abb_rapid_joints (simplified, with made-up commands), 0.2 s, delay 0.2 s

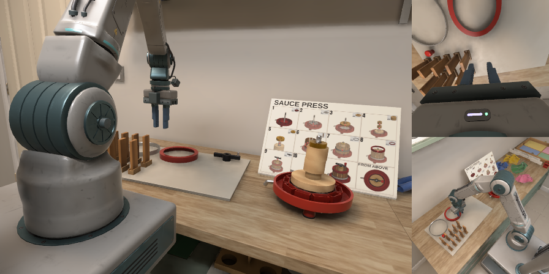R joints -7 26 13 107 -8 49 26, 519 145 169, 0 -1 -100, -2 -100 1, 30. Torso joints 580. Base. Camera -193 -337 344, 89 38 -24, 41 -91 4
MoveAbsJ [-7.3,25.8,13.0,106.6,-8.0,48.7,25.5], v10, fine, tool0;
g_MoveTo 29.5;
Set_torso [580.1];
Set_base [0.0,0.0,0.0];

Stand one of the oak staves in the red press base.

MoveAbsJ [-12.2,28.5,14.6,106.0,-9.4,46.8,27.4], v100, fine, tool0;
